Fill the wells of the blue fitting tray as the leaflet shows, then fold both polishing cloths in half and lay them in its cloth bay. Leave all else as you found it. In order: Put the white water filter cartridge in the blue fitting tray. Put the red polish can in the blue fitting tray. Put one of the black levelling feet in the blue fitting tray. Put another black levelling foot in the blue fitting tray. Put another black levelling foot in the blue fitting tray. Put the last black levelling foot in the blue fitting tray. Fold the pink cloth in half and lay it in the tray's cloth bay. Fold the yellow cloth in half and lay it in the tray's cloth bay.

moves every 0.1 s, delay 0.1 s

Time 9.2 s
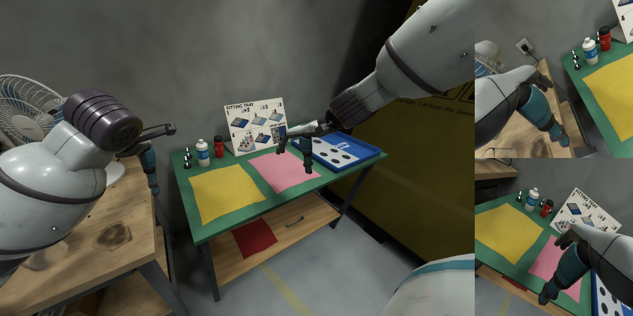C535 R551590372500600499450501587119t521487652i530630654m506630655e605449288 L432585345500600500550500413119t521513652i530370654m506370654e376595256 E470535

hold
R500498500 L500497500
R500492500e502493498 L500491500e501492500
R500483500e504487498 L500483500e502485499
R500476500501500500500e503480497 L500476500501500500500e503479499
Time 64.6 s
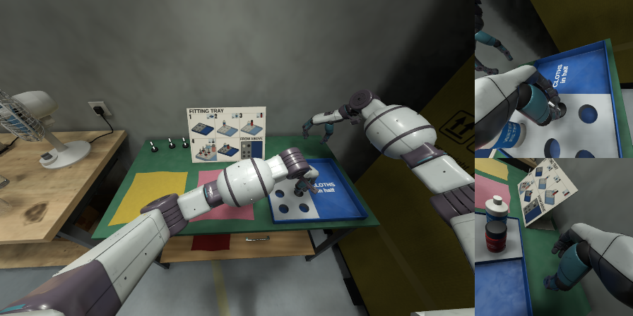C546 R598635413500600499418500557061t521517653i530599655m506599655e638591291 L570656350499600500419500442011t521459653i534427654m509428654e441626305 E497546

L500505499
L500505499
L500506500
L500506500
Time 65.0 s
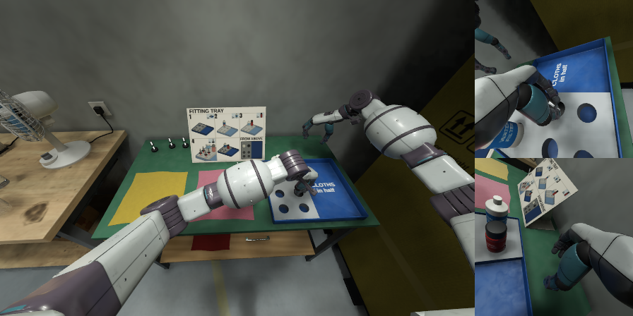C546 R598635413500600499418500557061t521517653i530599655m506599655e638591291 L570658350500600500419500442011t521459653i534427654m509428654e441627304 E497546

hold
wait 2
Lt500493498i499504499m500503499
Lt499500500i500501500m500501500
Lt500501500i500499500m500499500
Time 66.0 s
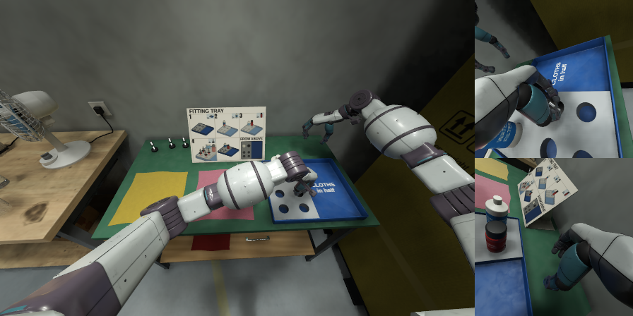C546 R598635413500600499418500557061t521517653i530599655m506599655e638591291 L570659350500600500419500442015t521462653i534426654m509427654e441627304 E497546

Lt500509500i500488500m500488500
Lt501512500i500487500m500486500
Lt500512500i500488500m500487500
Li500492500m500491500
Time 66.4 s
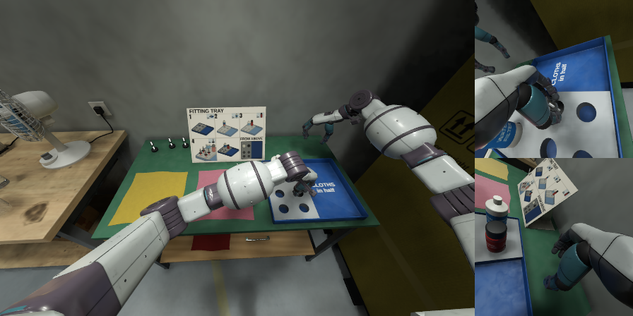C546 R598635413500600499418500557061t521517653i530599655m506599655e638591291 L570659350500600500419500442034t521470653i534415654m509416654e441627304 E497546

hold
hold
hold
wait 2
L500494500e499495504
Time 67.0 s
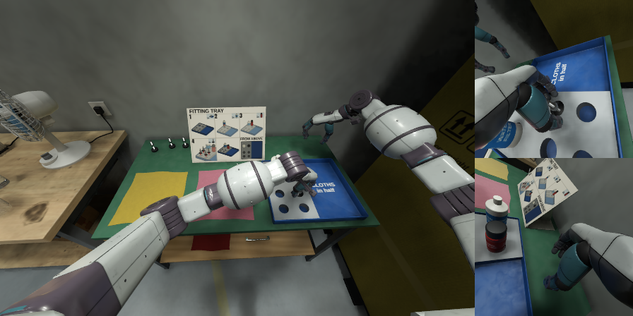C546 R598635413500600499418500557061t521517653i530599655m506599655e638591291 L570659350500600500419500442050t521477653i534407654m509407654e441627304 E497546

L500482500
L495468501
L487458500500499500500
L473462500500497500500
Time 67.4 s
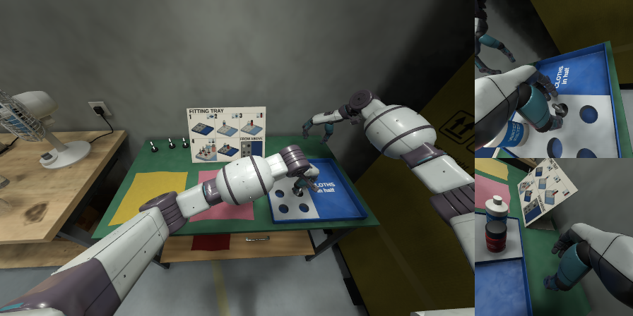C546 R598635413500600499418500557061t521517653i530599655m506599655e638591291 L569650350500600500419500442050t521477653i534407654m509407654e440625306 E497546

L457478500499495500500
L446493500499494500500e454501493
L442499500500494501500
L442501501500494501500
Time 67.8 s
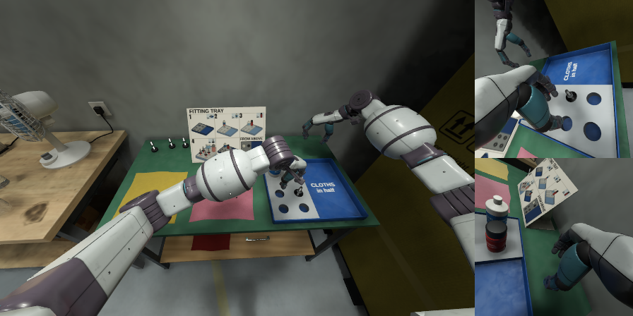C546 R598635413500600499418500557061t521517653i530599655m506599655e638591291 L551641350500600500423500436050t521477653i534407654m509407654e428623306 E497546

L443502502499494501500
L443502504499494500500
L443501507499494500500
L443502511499494501500e454491482
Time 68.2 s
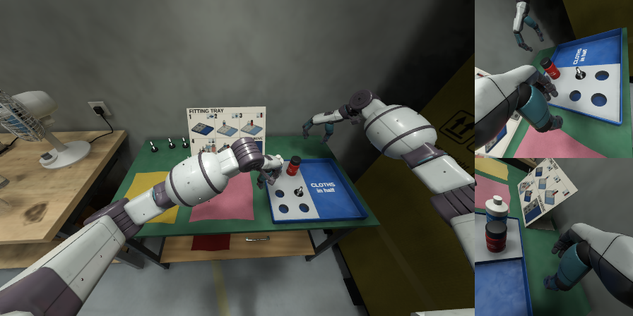C546 R598635413500600499418500557061t521517653i530599655m506599655e638591291 L527642351500600500429500430050t521477653i534407654m509407654e407623299 E497546

L444502514500494501500e456488483
L445502517500494501500
L446502518499494500500
L447501522500493500500
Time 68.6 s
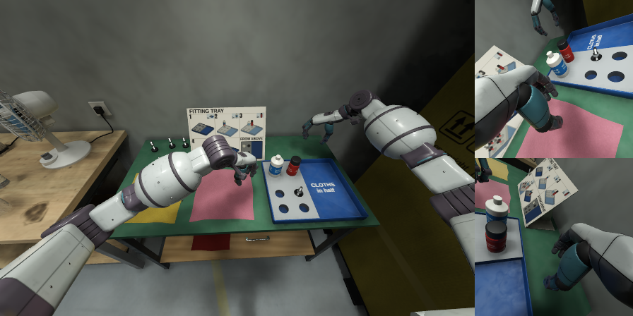C546 R598635413500600499418500557061t521517653i530599655m506599655e638591291 L504643357500600500435500424050t521477653i534407654m509407654e389620291 E497546

L448501523500493500500
L449502525500494501500
L450501527500494501500
L450501528500493500500
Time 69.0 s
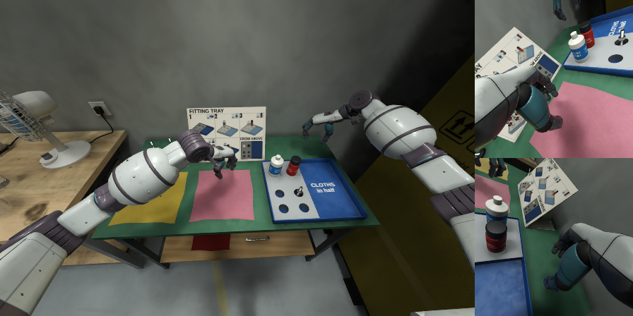C546 R598635413500600499418500557061t521517653i530599655m506599655e638591291 L482643368500600500443500418050t521477653i534407654m509407654e376615284 E497546

L450501528500493500500e478485490
L450502528500494500500
L450501529500494500500
L451501529500494500500
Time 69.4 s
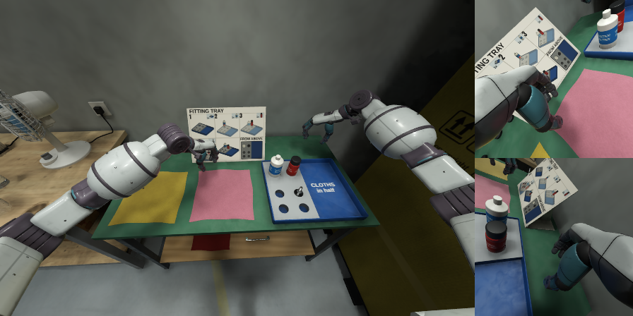C546 R598635413500600499418500557061t521517653i530599655m506599655e638591291 L461643380500600499451500413050t521477653i534407654m509407654e367609280 E497546

L451500529501493501500
L451501529501493501500
L451501528500494500500
L450501528500494500500
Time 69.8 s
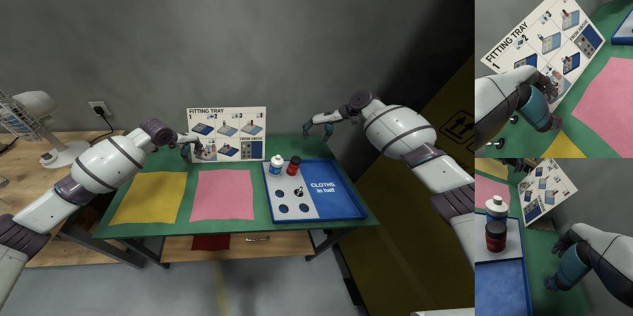C546 R598635413500600499418500557061t521517653i530599655m506599655e638591291 L441644392500600499459499409050t521477653i534407654m509407654e362605278 E497546

L450501529501493500500
L451502529501493501500e495490502
L451501528501494501500
L451500528500494500500
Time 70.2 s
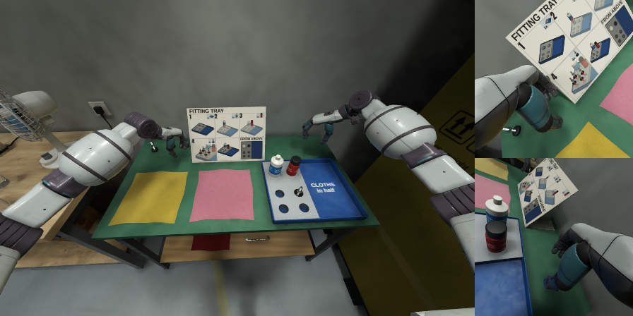C546 R598635413500600499418500557061t521517653i530599655m506599655e638591291 L420644404500600499468500405050t521477653i534407654m509407654e359602278 E497546

L451502528500493500500
L451501529501493501500
L451501529501494501500
L451501529501494501500
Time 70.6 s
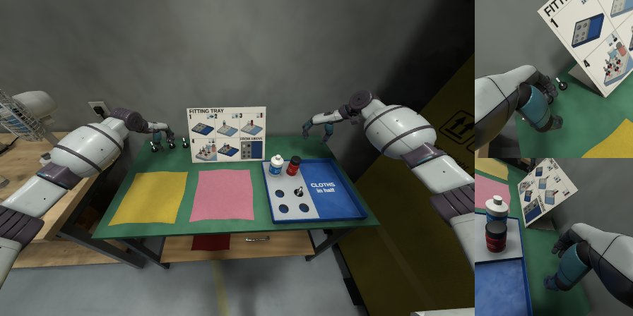C546 R598635413500600499418500557061t521517653i530599655m506599655e638591291 L399644416500600499476499403050t521477653i534407654m509407654e360598281 E497546

L451501529501494501500
L454501527501494501500
L459500524501494501500
L467500519501495501500
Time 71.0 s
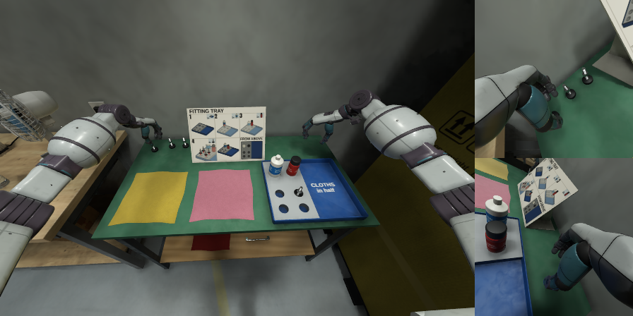C546 R598635413500600499418500557061t521517653i530599655m506599655e638591291 L379645427501600499485499401050t521477653i534407654m509407654e364595288 E497546

L477500514501497501500
L486500509501498501500
L494500504
hold
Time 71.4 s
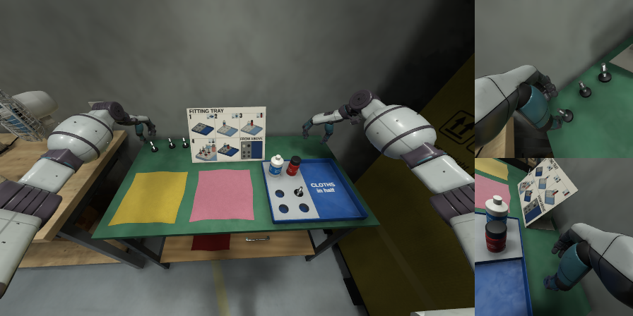C546 R598635413500600499418500557061t521517653i530599655m506599655e638591291 L370645433501600500489500401050t521477653i534407654m509407654e367593294 E497546

hold
hold
L500510500t501497500i500503500m500502500e500500501
L500520500t501493500i500507500m500506500
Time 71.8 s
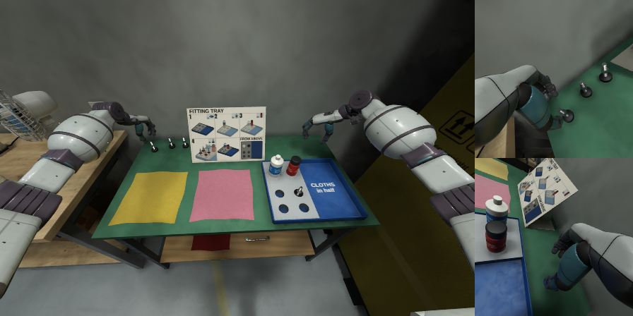C546 R598635413500600499418500557061t521517653i530599655m506599655e638591291 L370645433500600500489500401050t521477653i534407654m509407654e367593294 E497546

L499528500t500490500i500510500m500509500
L500529501500500500500t500490500i500511500m500511500
L500525500t500491500i500511500m500511500
L500517500t500491500i500511500m500511500
